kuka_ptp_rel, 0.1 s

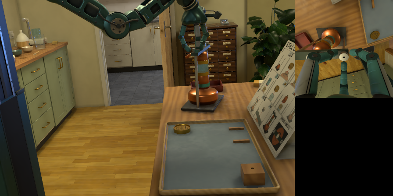R joints -28 45 77 9 -83 167, 579 286 258, 0 0 -100, -73 -68 0, 36, tips 0 -26 152, 23 13 152, -23 13 152. Torso joints 843. Base. Camera 625 -1021 484, -18 94 -30, 98 16 -9

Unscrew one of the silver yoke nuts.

GRIP(29.0)
SET_thumb({thumb_x 0.0, thumb_y 2.0, thumb_z 0.0})
SET_index({index_x -2.0, index_y -1.0, index_z 0.0})
SET_middle({middle_x 2.0, middle_y -1.0, middle_z 0.0})
